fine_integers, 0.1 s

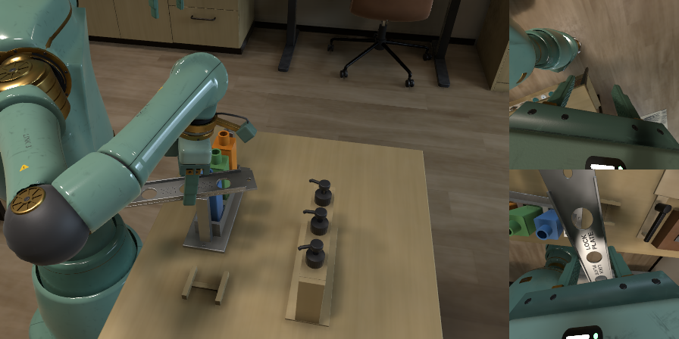R 295 -355 213, -17 0 -99, -5 -100 1, 50. L 331 236 293, -7 11 -99, 86 51 0, 68. Base. Camera 265 -967 776, 18 73 -66, 97 -24 0
29490,-35451,21312,31231,-826,-2607,4966,33088,23627,29277,-14937,-26329,-974,6835,0,0,0

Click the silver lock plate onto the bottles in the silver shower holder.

29583,-30292,21130,30705,4644,-2593,3935,33117,23662,29266,-14942,-26337,-967,6835,-1,1,-2
